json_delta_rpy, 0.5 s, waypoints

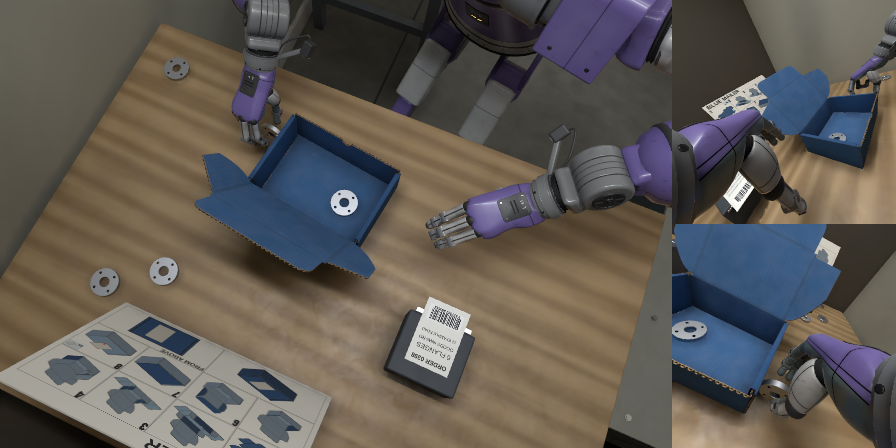R 428 -202 847, -2 17 -98, 100 9 0, 36, tips 15 21 125, 23 72 126, 7 73 126, -10 40 66. L 398 201 965, 12 -29 -95, -84 49 -25, 89, tips 15 5 124, 21 -99 125, 4 -99 125, -13 -99 122. Base. Camera 724 207 1792, -23 -19 -96, -61 79 -1

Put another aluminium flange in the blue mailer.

{"right": {"position": {"x": -0.1, "y": 0.0, "z": 0.3}, "grip": 0.21, "thumb": {"thumb_x": 0.1, "thumb_y": 8.7, "thumb_z": 0.0}, "index": {"index_x": 0.0, "index_y": -9.4, "index_z": 0.1}, "middle": {"middle_x": 0.0, "middle_y": -9.0, "middle_z": 0.1}, "ring": {"ring_x": 0.0, "ring_y": -0.6, "ring_z": 0.3}}, "left": {"thumb": {"thumb_x": 0.0, "thumb_y": 0.2, "thumb_z": 0.0}, "index": {"index_x": -0.1, "index_y": 0.7, "index_z": -0.5}, "middle": {"middle_x": 0.0, "middle_y": 0.4, "middle_z": -0.2}, "ring": {"ring_x": 0.0, "ring_y": -0.2, "ring_z": 0.0}}}
